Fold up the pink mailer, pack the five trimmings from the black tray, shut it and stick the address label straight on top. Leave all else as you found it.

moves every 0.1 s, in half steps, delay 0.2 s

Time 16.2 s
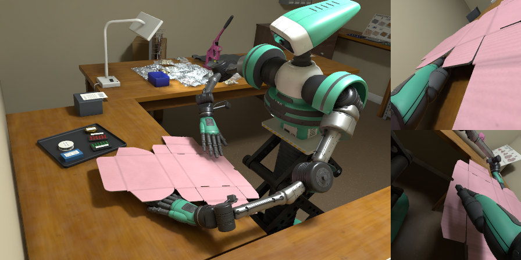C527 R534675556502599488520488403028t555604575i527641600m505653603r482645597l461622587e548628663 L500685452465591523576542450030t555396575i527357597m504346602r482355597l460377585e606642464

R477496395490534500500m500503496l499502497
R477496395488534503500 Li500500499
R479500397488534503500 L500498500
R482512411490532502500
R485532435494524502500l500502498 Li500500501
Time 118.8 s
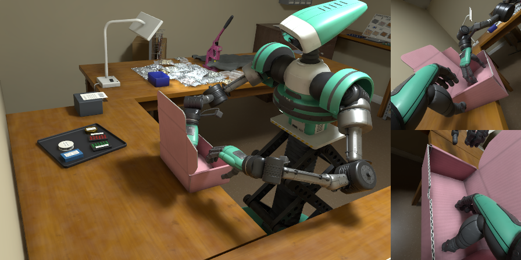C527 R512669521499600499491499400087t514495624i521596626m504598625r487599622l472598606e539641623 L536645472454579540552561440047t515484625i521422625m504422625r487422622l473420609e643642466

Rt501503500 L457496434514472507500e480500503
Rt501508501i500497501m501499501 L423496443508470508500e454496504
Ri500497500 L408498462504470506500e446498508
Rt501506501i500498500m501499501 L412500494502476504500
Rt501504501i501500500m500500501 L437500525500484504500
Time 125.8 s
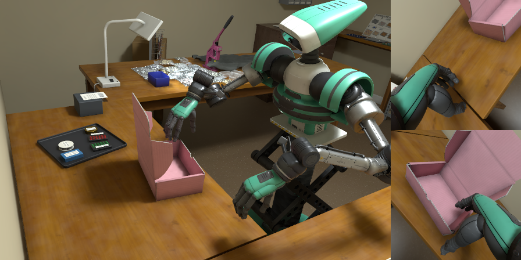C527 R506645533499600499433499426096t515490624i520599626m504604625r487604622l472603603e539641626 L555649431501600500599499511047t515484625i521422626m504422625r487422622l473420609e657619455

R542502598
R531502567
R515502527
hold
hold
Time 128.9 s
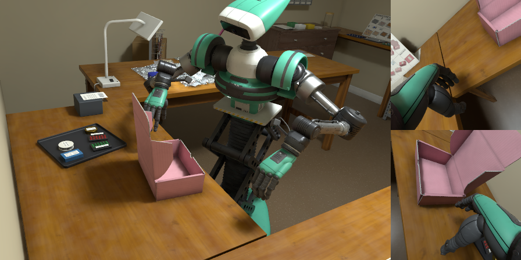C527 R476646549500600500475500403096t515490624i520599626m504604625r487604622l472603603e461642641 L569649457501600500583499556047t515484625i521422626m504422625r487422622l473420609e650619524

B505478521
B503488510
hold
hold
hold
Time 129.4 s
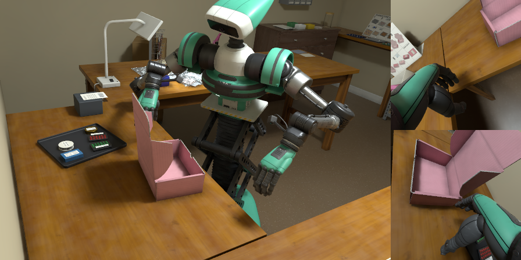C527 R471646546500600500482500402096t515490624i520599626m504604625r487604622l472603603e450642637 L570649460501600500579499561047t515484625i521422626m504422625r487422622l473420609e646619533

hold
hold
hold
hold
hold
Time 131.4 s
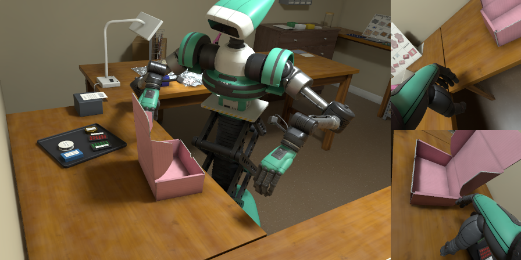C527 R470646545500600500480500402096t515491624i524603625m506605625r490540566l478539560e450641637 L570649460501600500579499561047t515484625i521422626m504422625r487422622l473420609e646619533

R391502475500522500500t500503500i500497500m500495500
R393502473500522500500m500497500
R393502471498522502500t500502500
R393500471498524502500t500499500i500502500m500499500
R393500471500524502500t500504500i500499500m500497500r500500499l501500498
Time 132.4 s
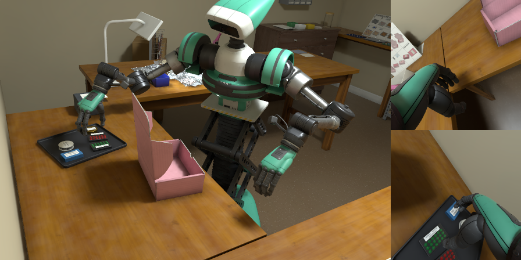C527 R412647531501600500442501418076t515502625i523594626m506592625r490540565l479539559e446632626 L570649460501600500579499561047t515484625i521422626m504422625r487422622l473420609e646619533

R411512488498520502500t500503500i500497500m500499500r501500500l500500499
R431526513500514502500t500495499i500499499m500503500r500500501l500500501
R452542542m500502500
R472538545
hold
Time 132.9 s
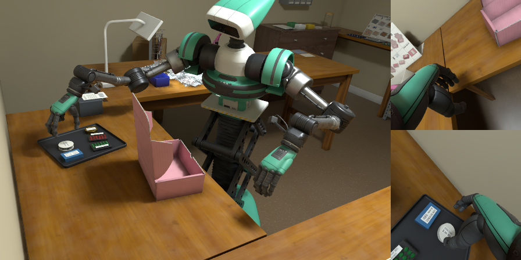C527 R391652532501600501431501427074t515503624i523592625m506592625r490540565l478539559e445628621 L570649460501600500579499561047t515484625i521422626m504422625r487422622l473420609e646619533

R498502504
hold
hold
hold
R500518500
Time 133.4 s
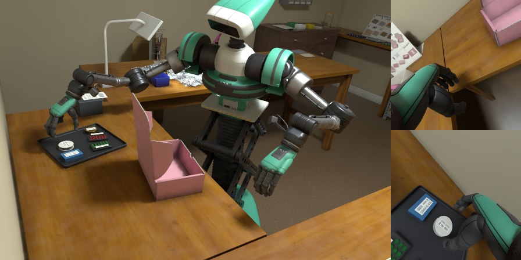C527 R390655535500600500431500427076t515501624i523592625m506593625r490540566l478539559e445630624 L570649460501600500579499561047t515484625i521422626m504422625r487422622l473420609e646619533

R502538500
R502546500
R500540500
R500536500
R498532500
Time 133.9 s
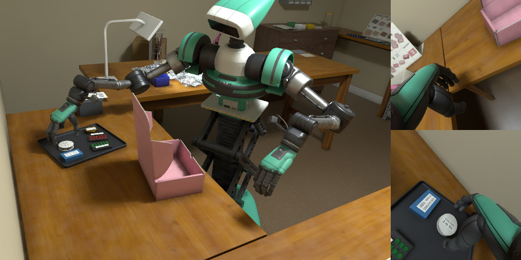C527 R390663535500600500431500427076t515501624i523592625m506593625r490540566l478539559e446633625 L570649460501600500579499561047t515484625i521422626m504422625r487422622l473420609e646619533

R498520500
hold
hold
hold
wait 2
R502498500
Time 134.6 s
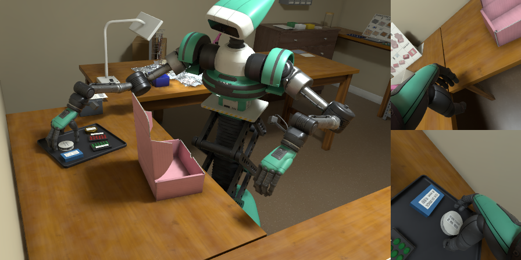C527 R390668535500600500431500427076t515501624i523592625m506593625r490540566l478539559e447634625 L570649460501600500579499561047t515484625i521422626m504422625r487422622l473420609e646619533

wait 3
Rt500506500i500494500m500495500
hold
Rt500506500i500494500m500495500
Rt500506500i500494500m500495500
Rt500505500i500494500m500495500
Rt500505500i500494500m500495500
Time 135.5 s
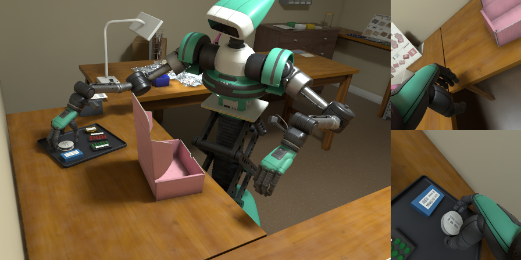C527 R390668535500600500431500427062t515508624i523585625m506587625r490540566l478539559e447634625 L570649460501600500579499561047t515484625i521422626m504422625r487422622l473420609e646619533

Rt500504500i500495500m500495500
Rt500504500i500495500m500495500
Rt500499500i501500500m500495500
Ri500501500m500495500
Rt500503500i500499500m500499500
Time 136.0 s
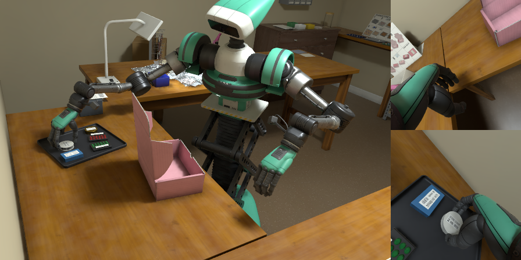C527 R390668535500600500431500427052t515512624i524579625m506579625r490540566l478539559e447634625 L570649460501600500579499561047t515484625i521422626m504422625r487422622l473420609e646619533

Rt501511499i499495500m500498499r500500499l501500499
Rt501518498i499492499m500495498r500500497l501500497
Rt501519498i499491499m500492498
Ri499490499m500491498r500500497l501500497
R500478500r500500497l501500498
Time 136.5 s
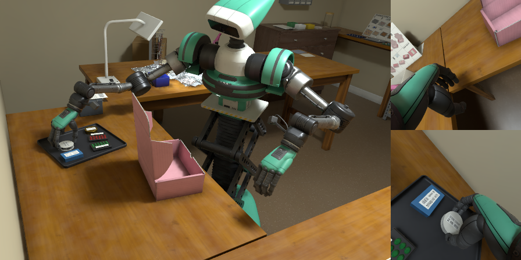C527 R390668535500600500431500427049t515514624i524578625m506579625r490540563l479539557e447634625 L570649460501600500579499561047t515484625i521422626m504422625r487422622l473420609e646619533

R500442500m500491498l500500498
R514422501500498500500t501518497r500500497l500500498
R536430504500496500500
R560452507500494500500r500501497l500501498e493500524
R584474508500492498500
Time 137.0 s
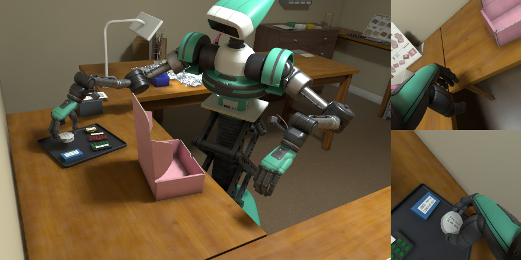C527 R393654535500600500432500426049t515514624i524578625m506578625r490540559l479539554e445631626 L570649460501600500579499561047t515484625i521422626m504422625r487422622l473420609e646619533

R601488512500490498500
R611494511500488498500r500501499l500501499
R613494511500488500500
R613494511502488498500
R613494513502488498500r499501499l500501499
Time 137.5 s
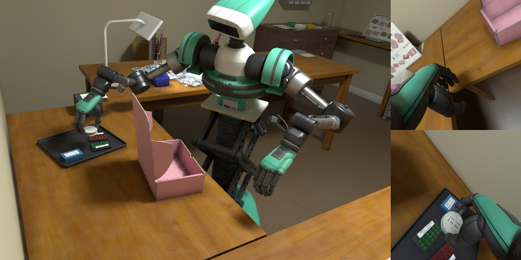C527 R419650537499600499439499421049t515514624i524578625m506578625r490541557l478541552e446636634 L570649460501600500579499561047t515484625i521422626m504422625r487422622l473420609e646619533

R615492513500488498500
R615492513500488498500
R613490511502488498500
R611488509502490498500
R613488509502488498500
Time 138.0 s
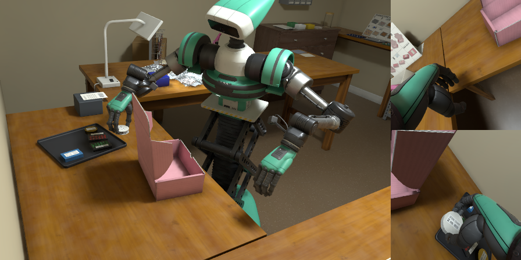C527 R449648540499600499448499415049t515514624i524578625m506578625r489542556l478542551e449641636 L570649460501600500579499561047t515484625i521422626m504422625r487422622l473420609e646619533

R615488511500488498500
R613488513500488498500
R609488509500488500500
R604490501502488500500
R589492476502498498500
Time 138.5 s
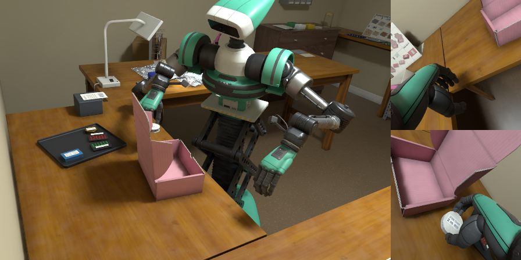C527 R479645543500600499457499410049t515514624i524578625m506578625r489542556l478542551e455645627 L570649460501600500579499561047t515484625i521422626m504422625r487422622l473420609e646619533

R563496441500514498500
R544500414500526500500
R534502400500530500500e548476406
R527502397500532500500e540460410
R521504395498534500500e530440417
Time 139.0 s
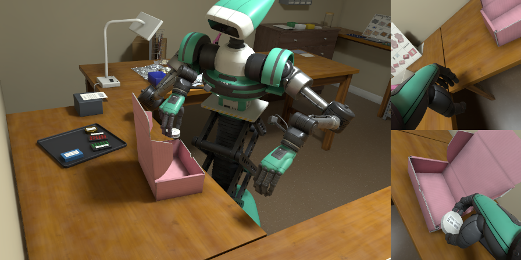C527 R495644527500600500445500416049t515514624i524578625m506578625r489542556l478542551e466643604 L570649460501600500579499561047t515484625i521422626m504422625r487422622l473420609e646619533

R515506393498536500500e525426423
R505508394498538500500e529418427
R498516402498536500500e539430436
R494524414498534498500e550450450
R491540438498524498500e539468468
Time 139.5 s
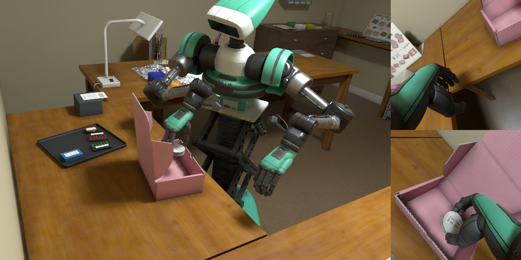C527 R499647499499600501421500438049t515514624i524578625m506578625r489542556l478542551e475624584 L570649460501600500579499561047t515484625i521422626m504422625r487422622l473420609e646619533

R487560467e516494491
R483568485496502500500e500516506
R486566495
R490554498
R496544498
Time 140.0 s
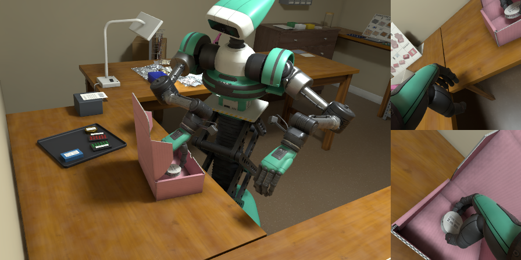C527 R496661490500600500415500447049t515514624i524578625m506578625r489542556l478542551e481623580 L570649460501600500579499561047t515484625i521422626m504422625r487422622l473420609e646619533

R500532500
hold
hold
hold
Rt500513498i500492499m500494499r500501500
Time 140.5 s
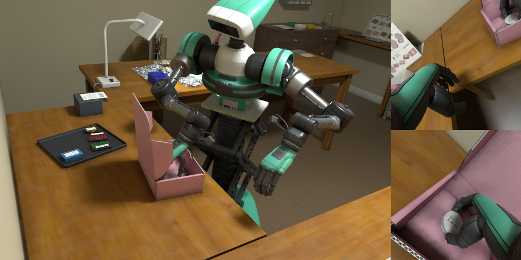C527 R495668490500600499415499447049t515514624i524578625m506578625r489542556l478542551e481626581 L570649460501600500579499561047t515484625i521422626m504422625r487422622l473420609e646619533

Rt500504500i500497500m500498500
R498500502t500499500i500501500m500501500r500499500
Rt500499500i499502500m500501500r500499500
R500496500t500499500i499502500m500502500
R500486500t500498500i500502500m500502500
R506450502t500495500i500505500m500506500r500500501l500499501
R514416507t500493500i500508500m500507500r500498503
R525404517i500506500r500499506l500499504e494464490
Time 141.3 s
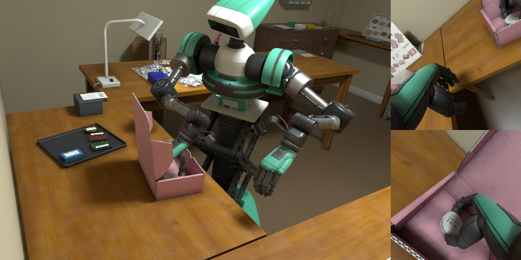C527 R496664490500600499415500447057t514510624i524582626m506582625r490542556l478542551e481625581 L570649460501600500579499561047t515484625i521422626m504422625r487422622l473420609e646619533

R529416531500494500500l501497504
R517444557500482500500t501499500r500500503l501498506e449490520
R500474584502470500500r500500502e410492546
R488490601502462500500m500501500r500500502e397492565
R485494605502460500500r500500502l501500502e405500576
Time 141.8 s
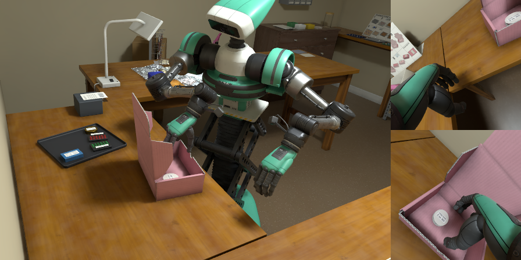C527 R501646501500600498422499437068t515505624i524588626m506588625r490540563l478539558e470619585 L570649460501600500579499561047t515484625i521422626m504422625r487422622l473420609e646619533

R481498605504464500500r500500502e420510582
R477498603504466500500r500500502e428512587
R473500605502468498500e432508599
R467502606502470498500e437502609
R456502596502476500500e445492613
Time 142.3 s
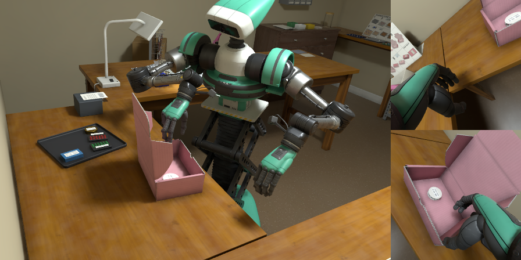C527 R495645529500600498447498415068t515505624i524588626m506588625r490540566l479539560e448621607 L570649460501600500579499561047t515484625i521422626m504422625r487422622l473420609e646619533

R444502581502484500500
R422500554502496498500
R403500530502508498500
R393502519502514500500
R389502517502516500500
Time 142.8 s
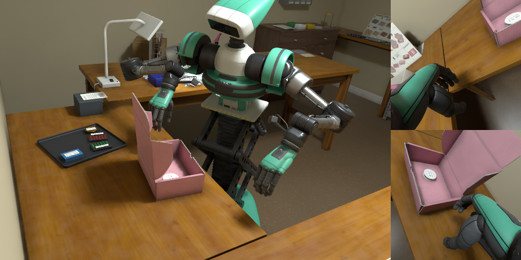C527 R478645547500600499455499411068t515505624i524588626m506588625r490540566l479539560e437617636 L570649460501600500579499561047t515484625i521422626m504422625r487422622l473420609e646619533

R389502517502516500500
R389504519500516500500
R391502517500516502500
R393502517500516502500
R395504517500514500500
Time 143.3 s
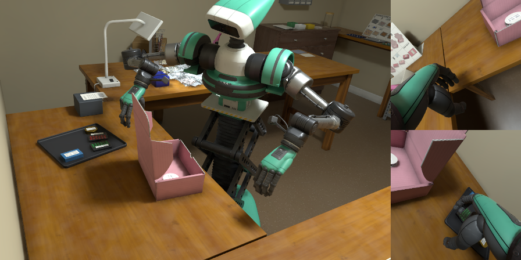C527 R448645552500600500443500418068t515505624i524588626m506588625r490540566l479539560e436611653 L570649460501600500579499561047t515484625i521422626m504422625r487422622l473420609e646619533

R393506519500514500500
R393504521500516500500
R393504521498516502500
R403508526498514502500
R417516534500512502500
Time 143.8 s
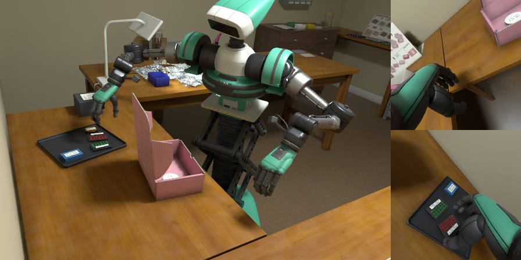C527 R419647557501600500432500427068t515505624i524588626m506588625r490540566l479539560e437607660 L570649460501600500579499561047t515484625i521422626m504422625r487422622l473420609e646619533

R440532549
R460544556
R482532539
hold
hold
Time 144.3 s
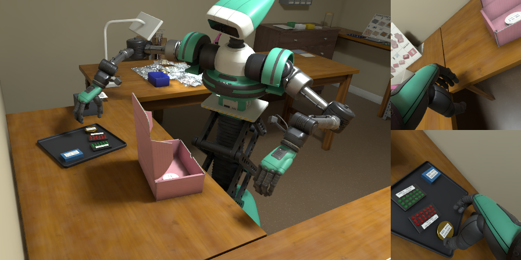C527 R405655568500600500428500430068t515505624i524588626m506588625r490540566l479539560e439602669 L570649460501600500579499561047t515484625i521422626m504422625r487422622l473420609e646619533

hold
hold
hold
R500508502500516500500t500497500i500503500m500503500
R498518504500532500500
